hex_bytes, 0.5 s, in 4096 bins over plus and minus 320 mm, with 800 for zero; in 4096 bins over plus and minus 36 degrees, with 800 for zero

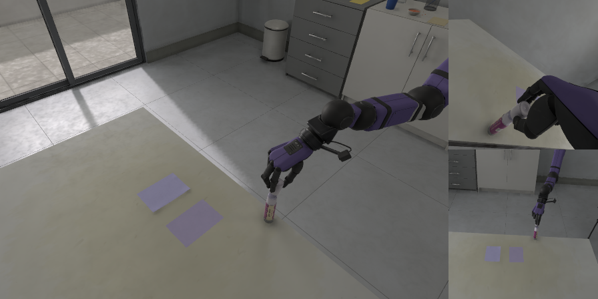R 143 616 541, -18 98 -6, -91 -19 -37, 25, tips 15 27 122, 23 66 123, 7 67 123, -8 29 64, -17 31 56. Base. Camera 771, 0 67 74, 100 0 0

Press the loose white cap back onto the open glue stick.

8037F684E7EF7F77FEE5280080B7FF7FF7FC7FA800800800800800800800800800800800800
